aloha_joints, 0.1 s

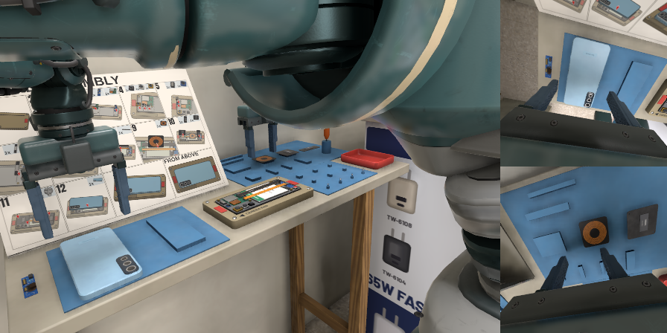R joints 81 25 -87 79 -97 88 -126, 527 -111 45, -1 0 -100, -1 -100 0, 61. L joints 86 79 -92 122 -94 86 43, 362 341 74, 0 0 -100, 1 -100 0, 92. Torso joints 379. Base. Camera -116 395 271, 77 -56 -31, -60 -80 -6
[1.505, 1.377, -1.600, 2.126, -1.635, 1.500, 0.758, 0.83, 1.421, 0.436, -1.525, 1.379, -1.693, 1.532, -2.193, 0.55, 0.379, 0.000, 0.000, 0.000]

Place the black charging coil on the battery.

[1.505, 1.377, -1.600, 2.126, -1.635, 1.499, 0.757, 0.83, 1.418, 0.440, -1.525, 1.308, -1.699, 1.516, -2.258, 0.55, 0.379, 0.000, 0.000, 0.000]
